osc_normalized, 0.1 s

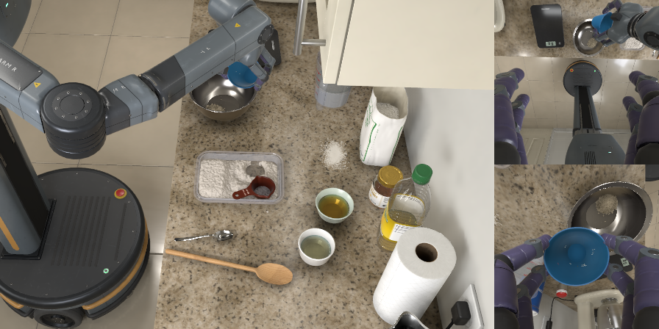R 657 -14 1083, 12 28 -95, -91 41 0, 68, tips 22 -44 176, 22 43 175, -22 38 175, -22 -39 176. L 525 103 1441, 0 0 -100, 0 -100 0, 151, tips 22 88 176, 22 -88 176, -22 -88 176, -22 88 176. Camera 658 -1084 2087, 1 61 -79, 100 2 2

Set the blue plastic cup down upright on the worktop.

[0.042, -0.027, -0.007, -0.067, 0.025, 0.058, 0.30, 0.000, 0.000, 0.000, 0.000, 0.000, 0.000, 0.006, 0.004, 0.002, 0.006, 0.001, -0.005, 0.000, 0.000, 0.000, 0.000, 0.000, 0.000, -1.00, 0.000, 0.000, 0.000, 0.000, 0.000, 0.000, 0.000, 0.000, 0.000, 0.000, 0.000, 0.000]
